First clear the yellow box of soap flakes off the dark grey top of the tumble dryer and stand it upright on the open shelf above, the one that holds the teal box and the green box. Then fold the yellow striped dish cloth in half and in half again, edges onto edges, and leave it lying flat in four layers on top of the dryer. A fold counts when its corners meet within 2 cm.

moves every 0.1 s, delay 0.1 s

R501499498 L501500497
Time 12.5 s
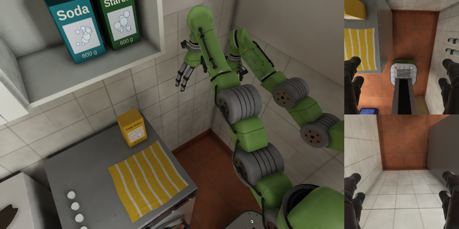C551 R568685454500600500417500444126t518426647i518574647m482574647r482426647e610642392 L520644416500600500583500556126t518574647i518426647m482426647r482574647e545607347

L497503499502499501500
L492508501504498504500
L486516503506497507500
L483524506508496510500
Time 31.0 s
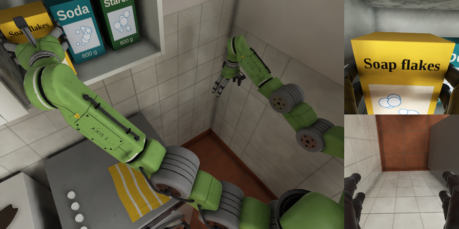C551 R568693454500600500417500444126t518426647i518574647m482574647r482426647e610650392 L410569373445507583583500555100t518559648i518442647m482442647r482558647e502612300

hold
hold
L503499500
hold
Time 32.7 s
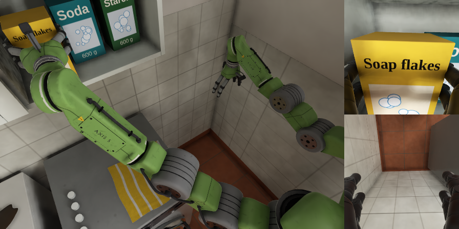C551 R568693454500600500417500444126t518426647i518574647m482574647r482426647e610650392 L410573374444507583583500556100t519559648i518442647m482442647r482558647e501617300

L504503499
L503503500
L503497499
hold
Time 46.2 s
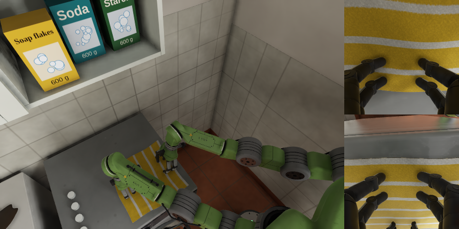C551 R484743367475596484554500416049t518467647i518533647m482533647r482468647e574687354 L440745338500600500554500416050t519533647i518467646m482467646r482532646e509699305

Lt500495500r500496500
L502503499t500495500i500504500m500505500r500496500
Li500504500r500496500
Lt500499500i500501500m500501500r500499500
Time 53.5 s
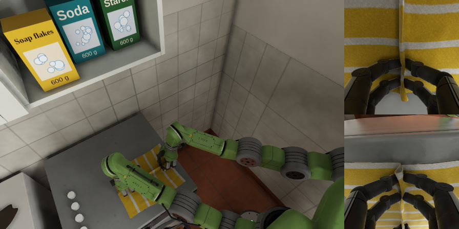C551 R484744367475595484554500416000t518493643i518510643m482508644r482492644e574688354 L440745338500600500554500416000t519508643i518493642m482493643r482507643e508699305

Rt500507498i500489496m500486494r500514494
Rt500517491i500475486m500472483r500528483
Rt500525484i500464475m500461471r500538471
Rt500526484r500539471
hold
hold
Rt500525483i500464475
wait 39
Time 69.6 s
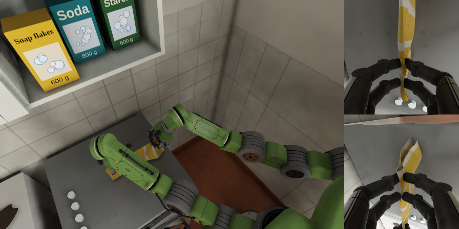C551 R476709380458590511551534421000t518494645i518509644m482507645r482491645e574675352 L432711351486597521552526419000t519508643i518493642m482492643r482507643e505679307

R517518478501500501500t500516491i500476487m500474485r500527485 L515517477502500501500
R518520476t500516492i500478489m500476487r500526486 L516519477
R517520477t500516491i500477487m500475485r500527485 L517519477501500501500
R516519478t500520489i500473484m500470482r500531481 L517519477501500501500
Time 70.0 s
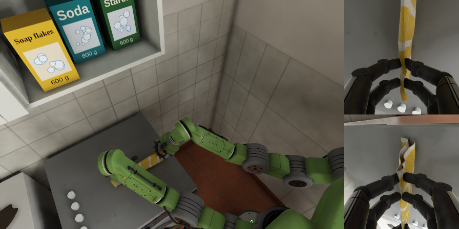C551 R482717370456589512550536421000t518494645i518509644m482507645r482491645e580688347 L438718342484596524552529419000t519508643i518493642m482492643r482507643e511692300

R515520477t500523486i500468480m500466478r500535477 L516519478502501500500
R515519479501500500500t500525484i500465477m500463474r500538473 L515518478502500500500
R515518479i500466477m500464475r500537474 L514518479501500501500
R515517480t500519489i500473485m500471483r500530482 L514517480501500501500
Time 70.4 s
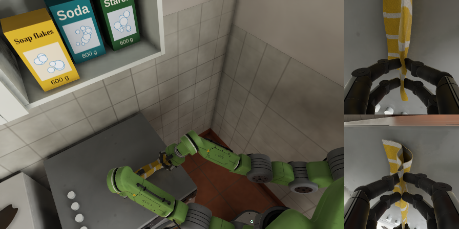C551 R488726361456589513550536422000t518494645i518509644m482507644r482491645e585700341 L444727332482595527551532420000t519508643i518493642m482492643r482507643e519702293

R514516480t500513493i500481491m500479489r500522488 L514516480502500501500i500535476
R513516481t500512494i500483492m500481491r500521490 L514516480
R514517480500500500500 L515517480501500500500
R514517480e507509495 L514517480501500500500e514520489
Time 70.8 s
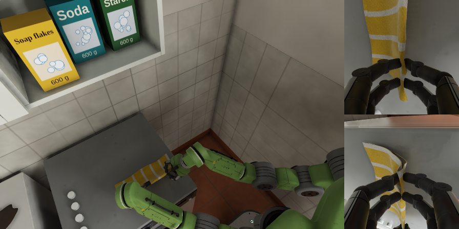C551 R494733352456589513550536422000t518494645i518509644m482507645r482491645e591708337 L449734324481594529551535421000t519508644i518493642m482492643r482507643e526711288

R514517481501500500500m500480490 L514516481502500501500
R512514483 L512514483
R510512486 L510511486
R506506493 L506506492500500500500
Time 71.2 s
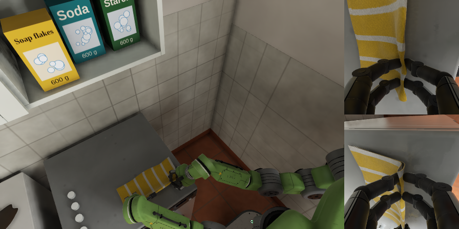C551 R499740344456589514550537422000t518494645i518509644m482507645r482491646e597714333 L454741316480593531550537422000t519508644i518493642m482492643r482507643e533719283

hold
hold
hold
R502499499
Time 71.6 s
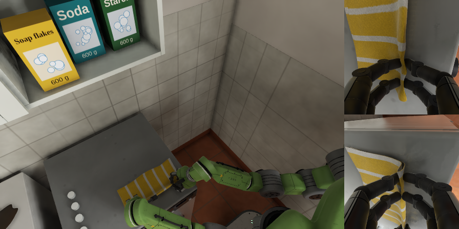C551 R499741343456589514550537422000t518494645i518509644m482507645r482491646e598716332 L455742315480593531550537422000t519508644i518493642m482492643r482507643e535720282

hold
hold
hold
hold
hold
hold
hold
hold
hold
hold
hold
hold
hold
hold
hold
hold
hold
hold
hold
hold
hold
hold
hold
hold
hold
hold
hold
hold
hold
hold
hold
hold
hold
hold
hold
hold
hold
hold
hold
Rr500521489
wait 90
Rt500508496i500487494m500486493r500515492 Lt500480488i500528482m500530481r500472482
Rt500496499i500500499m500500498r500501497 Lt500496497i500508496m500510495r500491496
Rt500486502i500510502m500512501r500489501 Lt500511502i500489503m500490502r500511503
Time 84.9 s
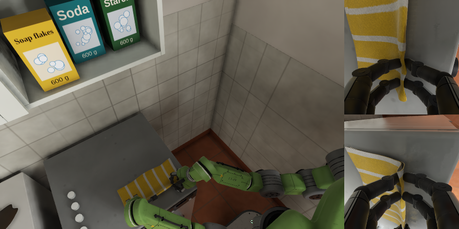C551 R500741343456589514550537422000t518494645i518509644m482507645r482491646e598716332 L455742315480593531550537422000t519508644i518493642m482492643r482507643e535720282

Rt500484502i500513503m500515502r500486502 Lt500514503i500484504m500485503r500515504
Ri500512502m500514502r500487502 Lt500514503i500482504m500483503r500518504
Rt500495500i500506501m500507501r500494501 Lt500506501i500491502m500491502r500509502
Rt500499500r500498500 Lm500498501
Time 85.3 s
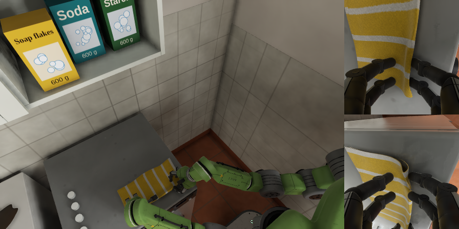C551 R500741343456589514550537422025t518479647i518520647m482520646r482480647e598716332 L455742315480593531550537422025t519521646i518480646m482480646r482520646e535720282

Lm500500501r500499500
R503494497 L504494496t500496499i500506498m500506498r500493498
R506488493 L506487492t500493498i500510497m500510496r500489496
R508484491 L508483492501500500500t500498499i500505498m500505498r500495498
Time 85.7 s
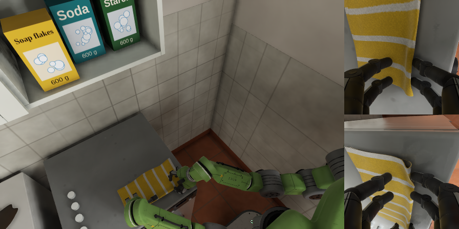C551 R500740343456589514550537422028t518478647i518522647m482522646r482478647e598716332 L456741314480593531550537422028t519522646i518478646m482478647r482521646e535720282

R509481492 L508482494501498499500t500510501i500491501m500491501r500510501
R511475500 L506482499502493498500t500519502i500479503m500479503r500521503
R513469509 L505482505503489496500t500517501i500480502m500480502r500521502
R518472523 L505482512503486495500e496490505
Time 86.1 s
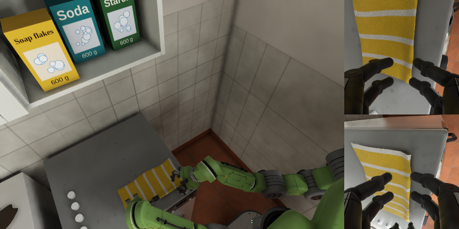C551 R503732340456589514550537422028t518478647i518522647m482522647r482478647e599713331 L458734312479593532554538425037t519528646i518475646m482475646r482525646e536715280

R524479534500501498500e504494509 L505482517504483494500r500506500e495493507
R527488541500501497500 L505486516503482494500e495496508
R527494543499501497500 L505491513502483494500e496498507
R528497544499501496500e507499511 L505494512502483495500e498497507
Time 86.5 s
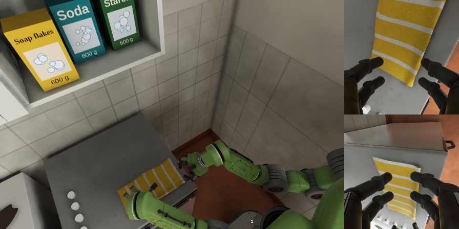C551 R512723353457589514550536422028t518478647i518522647m482522647r482478647e602710336 L460727318480593531573535442059t519538646i518463647m482463647r482538647e535712283

R528498544500501496500e503501511 L505494511501482495500e499496507
R528498544500501497500 L505495512501482494500e497496508
R528497544500501497500 L505495513501482494500
R528498544500501496500 L505495514502482495500
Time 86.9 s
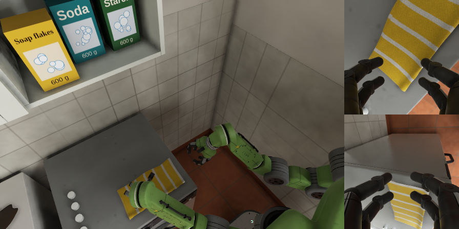C551 R524722372461591514551534421028t518478647i518522647m482522647r482478647e607711344 L461725323480594527589529464060t519538646i518462647m482462647r482538647e534710286

R528498544500501496500e504496510 L505496514501482495500e498495508
R529498544500501497500e503499511 L505496515501483494500e497495509
R528498544500501497500 L505496515501483494500
R526498541499501497500e504496511 L506496514502482495500e498494508
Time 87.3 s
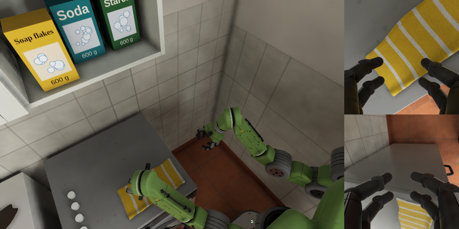C551 R536721391466593514551531420028t518478647i518522647m482522647r482478647e611709352 L463724329481595523597522489060t519538646i518462647m482462647r482538647e534707290

R525497538500501497500 L506495514502482495500
R520497530 L506495514501483495500
R514498520500500499500e502498507 L505495514501483495500e497491509
R508499510e500501505 L505496514501482494500e495494510
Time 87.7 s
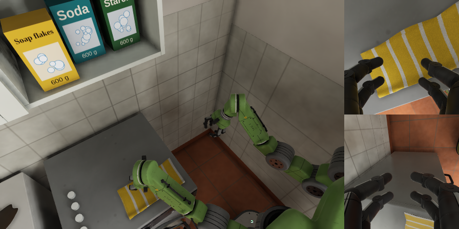C551 R546721407469594514552528419028t518478647i518522647m482522647r482478647e614707360 L465723335483596520598514516060t519538646i518462647m482462647r482538647e534703293

Re505486498 L505496514502482494500
R501500500 L505496514502483495500
L505496513501484495500
Re505485495 L505496510501488496500
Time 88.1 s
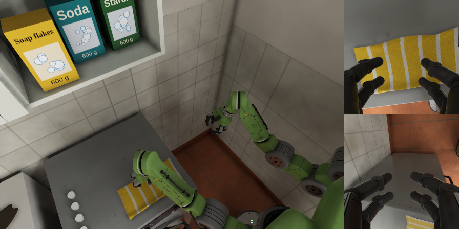C551 R548721409470594513552528419028t518478647i518522647m482522647r482478647e615707361 L467721341487597518591505541060t519538646i518462647m482462647r482538647e532700297

Re505485495 L504497507501491498500
Re505485495
L501499501500499500500
Re506485496 L501499500
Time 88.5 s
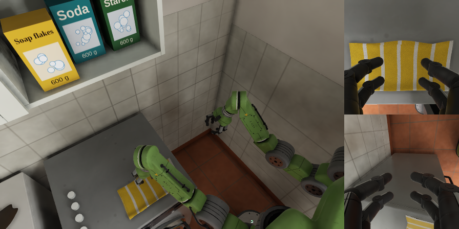C551 R548721409470594514552528419028t518478647i518522647m482522647r482478647e615707361 L468721345488598517584501554060t519538646i518462647m482462647r482538647e532697298

Re506485496
Re506485496
Re506485496
Re505485495
R500499500
Re504485496
Re505485496
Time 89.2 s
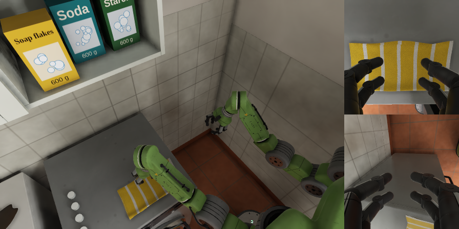C551 R547721409470594514552528419028t518478647i518522647m482522647r482478647e615707361 L468721345488598517585501553060t519538646i518462647m482462647r482538647e532697298

hold
hold
L503508497497499498500
L504519495494499496500
L505530493492499494500
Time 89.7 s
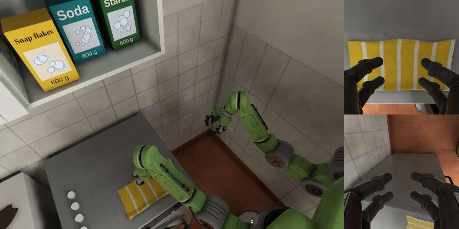C551 R547721409470594514552528419028t518478647i518522647m482522647r482478647e614707361 L468723344490599514584501554060t519538646i518462647m482462647r482538647e532697298

L505535492490499493500
L504533493491499494500
L503525495494499496500
L503520497
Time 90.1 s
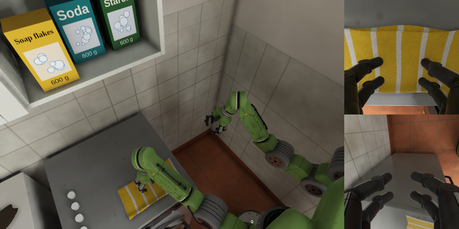C551 R547721410470594514552528419028t518478647i518522647m482522647r482478647e614707361 L469737341499600502583500555060t519538646i518462647m482462647r482538647e531699300

L503516498
L502509499
hold
hold
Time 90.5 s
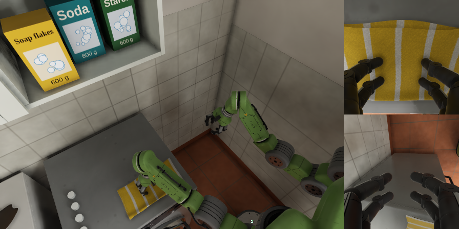C551 R547721409470594514552528419028t518478647i518522647m482522647r482478647e614707361 L470743340500600500583500555060t519538646i518462647m482462647r482538647e532703300

hold
L501499500
L501501500
L501502500
L501503500
L502503499
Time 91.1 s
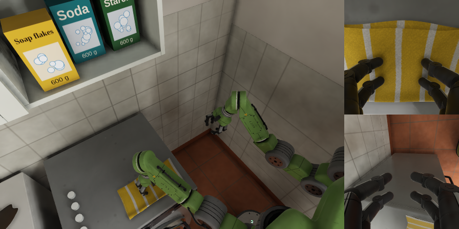C551 R547721410470594514552528419028t518478647i518522647m482522647r482478647e614707361 L470744340500600500583500555060t519538646i518462647m482462647r482538647e532704300

L502503499
L501504500
hold
Lt500495500i500505500m500505500r500495500
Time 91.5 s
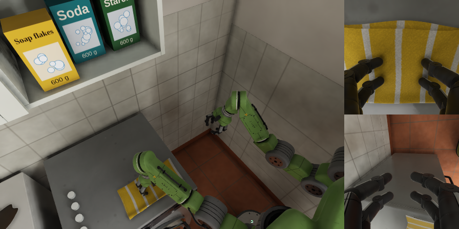C551 R547721409470594514552528419028t518478647i518522647m482522647r482478647e614707361 L470745340500600500583500555060t519538646i518462646m482462646r482538646e532705300

Lt500490500
Lt500495500
L502503499t500495500i500505500m500505500r500495500
Lt500497500i500505500m500505500r500495500
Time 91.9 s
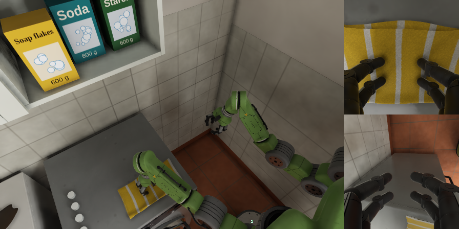C551 R547721410470594514552528419028t518478647i518522647m482522647r482478647e614707361 L470745341500600500583500555050t519531646i518465646m482465646r482535646e532705300

Li500505500
Li500504500m500504500r500496500
Lt500488497i500516496m500516496r500484496
L501504499t500477492i500531489m500531489r500469489
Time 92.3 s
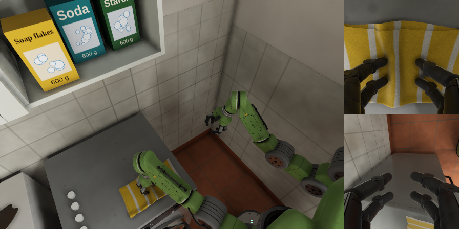C551 R547721410470594514552528419028t518478647i518522647m482522647r482478647e614707361 L470745341500600500583500555042t519528646i518470646m482469646r482531646e532705300

Lt500477492i500532488m500532488r500468488
Lt500488497i500515495m500515496r500484496
L501500499t500498502i500502502m500502502r500498502
L502501499t500500502i500498503m500499503r500501503
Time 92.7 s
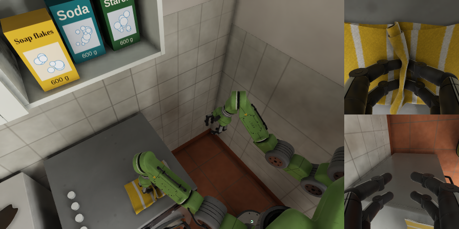C551 R547721410470594514552528419028t518478647i518522647m482522647r482478647e614707361 L470746340500600500583500555001t519510641i518493640m482492640r482508640e532705300

L501503499t500501502i500497503m500498503r500502503
Lt500501502i500497503m500497503r500503503
Lt500502502i500496502m500496502r500504502
L501504500i500497502m500496502r500504502
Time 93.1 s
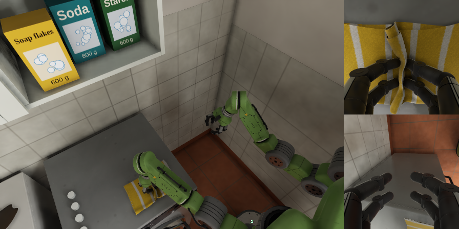C551 R548721409470594514552528419028t518478647i518522647m482522647r482478647e614707361 L470745340500600501583500555004t519510644i518490643m482490643r482510643e532705300

Lt500505502i500495502m500495502r500506502
Lt500507503i500493503m500493503r500507503
L501504499t500508503m500493503r500507503
L502504499t500499502i500501502m500500502r500500502
hold
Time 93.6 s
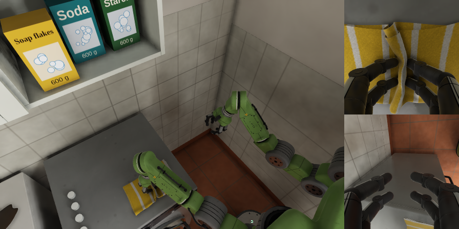C551 R548721409470594514552528419028t518478647i518522647m482522647r482478647e614707361 L470745341499600501583500555011t519514645i518486645m482487645r482513645e532705300

L502504499m500502501r500498501
Lt500496500i500504500m500503501r500497501
L501504499t500496500i500504500m500503501r500497501
Lt500496501m500504501r500497501
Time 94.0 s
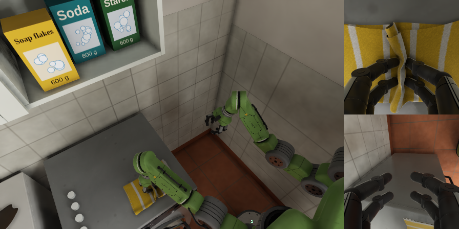C551 R547721410470594514552528419028t518478647i518522647m482522647r482478647e614707361 L470745341499600501583500555005t519510646i518489646m482489646r482511646e532705300

Lt500495500i500505500m500504500r500496500
Lt500494500m500505500r500495500
Lt500499499i500506500m500506500r500494500
L501504499i500502499
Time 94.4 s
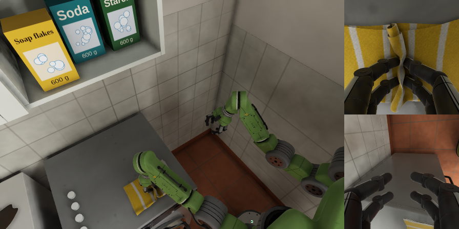C551 R548721409470594514552528419028t518478647i518522647m482522647r482478647e614707361 L470744341499600501583500555002t519508648i518490648m482491647r482509647e532705300

Lt500491496i500511495m500510495r500490495
Lt500477489i500528484m500528484r500472484
L501504499t500467480i500541470m500541469r500459469
Lt500465475i500546463m500545463r500455463
hold
